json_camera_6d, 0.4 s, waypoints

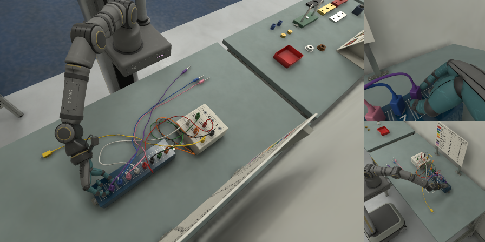R -242 218 629, 70 53 48, -25 81 -52, 13, tips 13 21 104, 13 57 105, 6 36 62. Base. Camera 747, 10 -48 -87
{"arm": {"position": [-0.242, 0.218, 0.629], "rotation": [0.667, -0.246, -0.703, -0.252, 0.814, -0.523], "gripper": 0.013, "thumb": [0.013, 0.021, 0.104], "index": [0.013, 0.057, 0.105], "middle": [0.006, 0.036, 0.062]}, "base": [0.000, 0.000, 0.000]}

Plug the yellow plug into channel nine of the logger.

{"arm": {"position": [-0.281, 0.188, 0.586], "rotation": [0.705, -0.232, -0.670, -0.229, 0.820, -0.525], "gripper": 0.013, "thumb": [0.013, 0.021, 0.104], "index": [0.013, 0.058, 0.105], "middle": [0.006, 0.037, 0.062]}, "base": [0.000, 0.000, 0.000]}
